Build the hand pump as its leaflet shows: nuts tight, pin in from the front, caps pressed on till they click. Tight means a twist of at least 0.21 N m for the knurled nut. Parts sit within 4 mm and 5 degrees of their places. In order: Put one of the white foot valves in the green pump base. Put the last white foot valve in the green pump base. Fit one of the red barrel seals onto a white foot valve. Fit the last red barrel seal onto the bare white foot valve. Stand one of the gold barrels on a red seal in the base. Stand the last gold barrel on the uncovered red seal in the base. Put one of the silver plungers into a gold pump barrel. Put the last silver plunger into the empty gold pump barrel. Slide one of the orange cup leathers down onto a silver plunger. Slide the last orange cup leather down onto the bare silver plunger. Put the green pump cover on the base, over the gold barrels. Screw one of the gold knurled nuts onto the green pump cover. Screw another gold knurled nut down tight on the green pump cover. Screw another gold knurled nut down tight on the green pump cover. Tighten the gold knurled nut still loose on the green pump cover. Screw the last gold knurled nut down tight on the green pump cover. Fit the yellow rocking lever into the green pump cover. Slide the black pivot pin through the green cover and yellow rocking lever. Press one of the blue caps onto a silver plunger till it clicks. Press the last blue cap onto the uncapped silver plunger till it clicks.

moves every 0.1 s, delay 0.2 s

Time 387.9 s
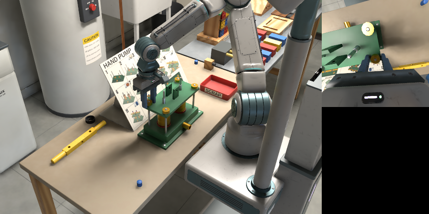C538 R484705517500600500443500418034e559615551

hold
R500501500500500500493
R500501500
R500500499500500500493
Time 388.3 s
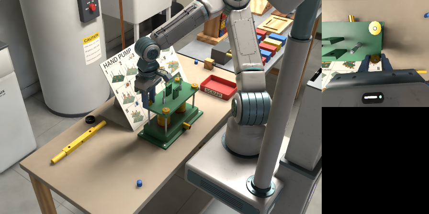C538 R484705517500600500448500415028e559616552

hold
R500500499500500500493
R500500499500500500504
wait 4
R500500499500521500500
R500500499500543500500
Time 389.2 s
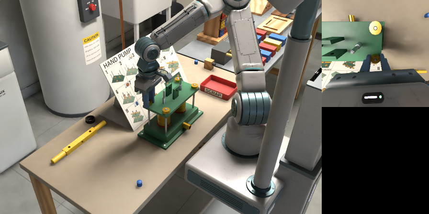C538 R484705517500600500448500415027e559616552

R500500499500553500500
R500500499500553500500
R500500499500553500500
R501500499500553499500
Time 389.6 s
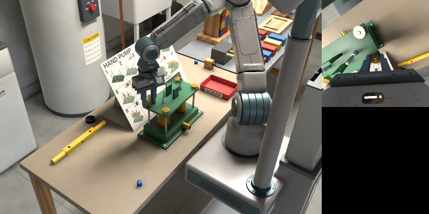C538 R484705517500600500403500475027e559607541

R501500499500553499500e496482470
R501500499500553499500
R501500499500553500500
R501500499500553500500
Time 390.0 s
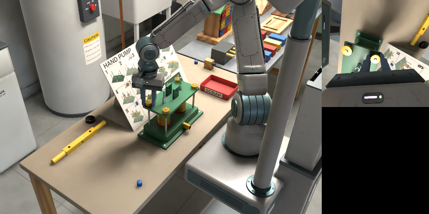C538 R484705517500600500412500548027e558599528

R501500499500553500500
R500500499500554500500
R500500498499554500500e495494481
R499500499499553500504
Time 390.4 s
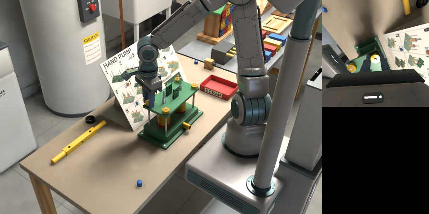C538 R484705517499600500471500596025e555594516

R499500499500553500500
R499500499500553500500
R500500499500554500500
R500500499500554500500
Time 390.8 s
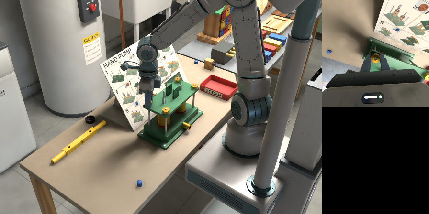C538 R484705517500600500543500590025e553592509

R500500499500554500500
R500500500500555500500
R500501500500555501504e499500495
R500501500500551500500
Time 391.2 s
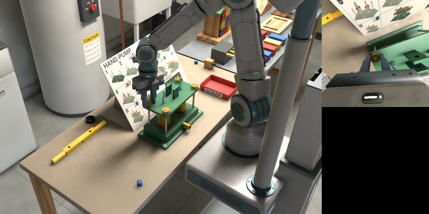C538 R484705517500600500594500535028e552591504

R500501500500532500504
R500501500500513500504
hold
hold
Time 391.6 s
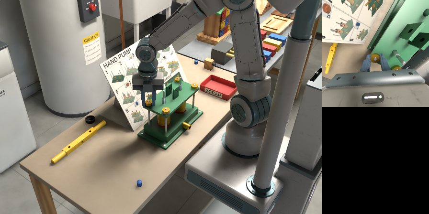C538 R484705517500600500600500498026e552591503

hold
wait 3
R500500500500506500492
R500500500500512500500
R500500500500515500500
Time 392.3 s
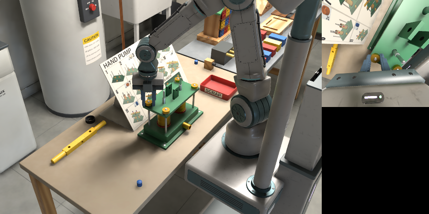C538 R484705517500600500600500495026e552591503

R500500499500514500500
R500500499500513500500
R500500500500511500500
R500500500500507500500
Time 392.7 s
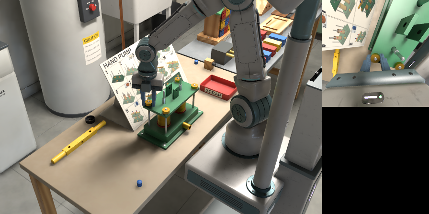C538 R484705517500600500597500477027e551591503

hold
hold
R501500500500504500500
R501500500500506500500
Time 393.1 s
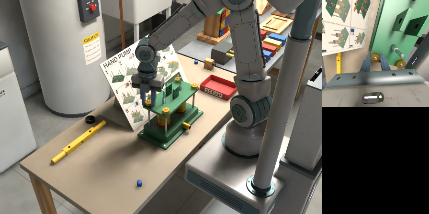C538 R484705517500600500596500473027e551591502

R501500500500507500500
R501500501500507500500
R501500501500506500500
R501500501500505500500
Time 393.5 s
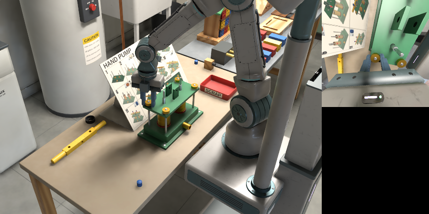C538 R484705517500600500594500467027e551591502

hold
hold
R501500501500502500515
R501500501500502500513
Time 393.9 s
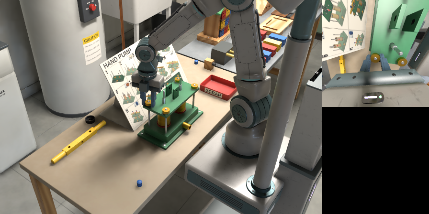C538 R484705517500600500593500463027e551591502

hold
hold
hold
R500500499
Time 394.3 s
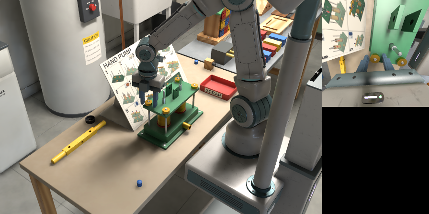C538 R484705517500600500592500461040e551591502

hold
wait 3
R499489499500500500504
R497477497500501500500
R489468491500503500500
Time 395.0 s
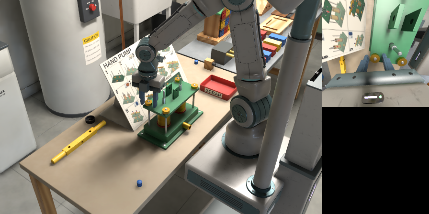C538 R484704517500600500592500461040e552591501

R479468485500504500500
R467480478500504500500
R460495474500503500500
R456505472500502500500
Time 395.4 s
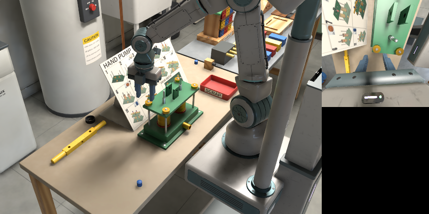C538 R478692512500600500590500457044e552590498

R456507472500503500500
R456508472500503500500e459517515
R454509475500503501500
R453512480500503501500
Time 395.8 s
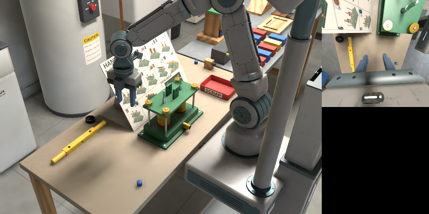C538 R458694499501600501588500453044e536596505

R454516485500504501500
R455520493500504500500
R455523500500504500500
R455526507500504501500
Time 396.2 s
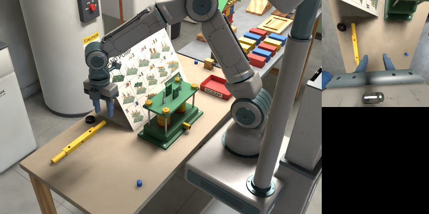C538 R441699493501600501586500449044e518607507

R456529511500504501500e463537506
R460533513500504501500
R465536512500504501500
R475537508
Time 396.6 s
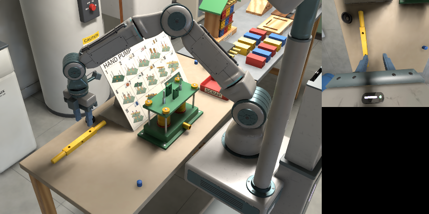C538 R423711495501600500583499444044e501622509

R485536505500501501500
R493530502
R498521501
R500511501
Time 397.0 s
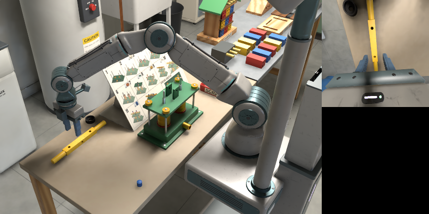C538 R413726498501600500581500442044e493633509

hold
R500500500
R500499500
hold
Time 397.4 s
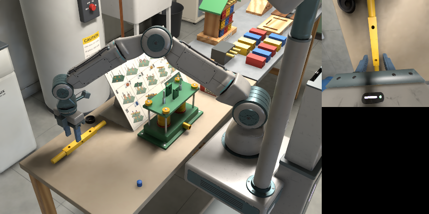C538 R413730498500600500581500442044e492634509

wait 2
R500505500500500500492
R500510500e498506504
R500515501
R500517501
R500517500
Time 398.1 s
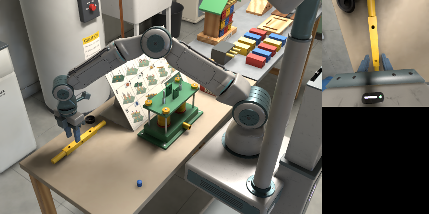C538 R413733499500600500581500442036e491636510

R500515499
R500512500
R500507500500501500500
R500504499
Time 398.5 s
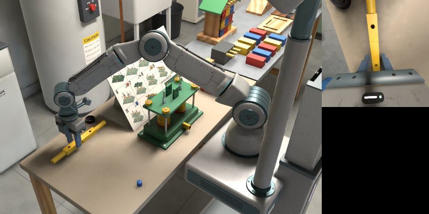C538 R413739499500600500581500442036e490639510

hold
hold
hold
hold
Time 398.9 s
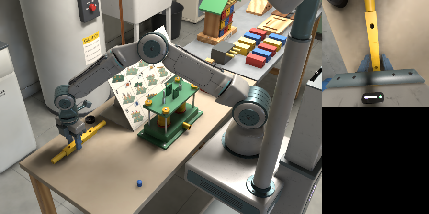C538 R413741498500600500581500441036e489640510

R500499500500500500495
R500500499500500500464
hold
R500500499
R500500498
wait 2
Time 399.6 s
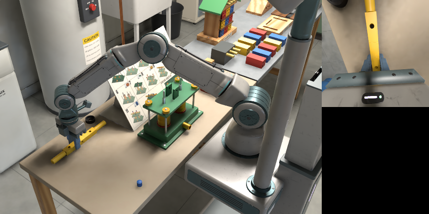C538 R413741498500600500581500441023e489640509

hold
R500495500
R500490499
R501482499
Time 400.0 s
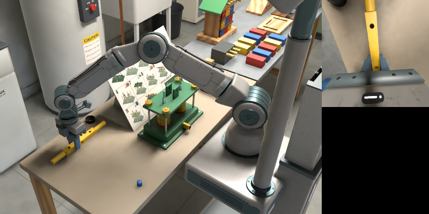C538 R413740498500600500581500441023e489640509

R502478499
R502476499
R503477499
R504477498
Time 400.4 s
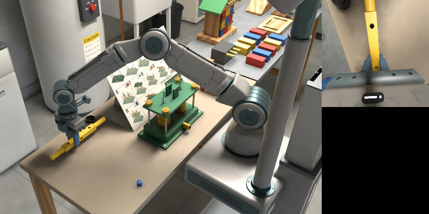C538 R413731497500600500581500441023e492635509

R505478498e508489502
R505480497
R506484498
R506487497
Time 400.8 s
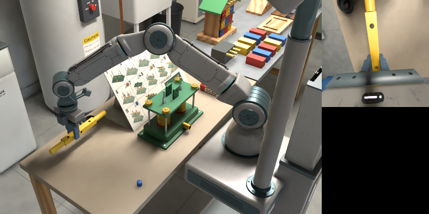C538 R415724496500600500581500441023e495630509

R504491497
R502495499
hold
hold
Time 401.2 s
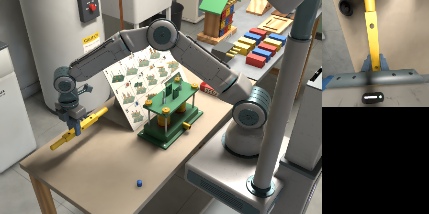C538 R417720495500600500581500441023e497628508

hold
R500499500
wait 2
R507491497
R515483492
R523473488
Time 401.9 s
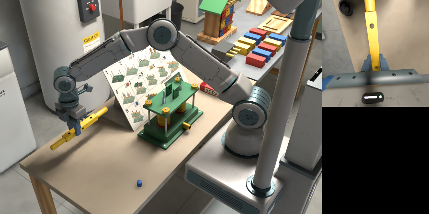C538 R417720495500600500581500441023e497627508

R527469486
R529466486
R530465487
R531465488
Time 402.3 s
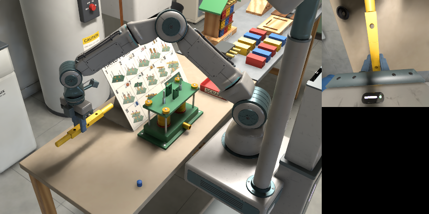C538 R428708489500600500581500441023e507615506

R532466489e532474495
R534467494
R537470501
R539475508
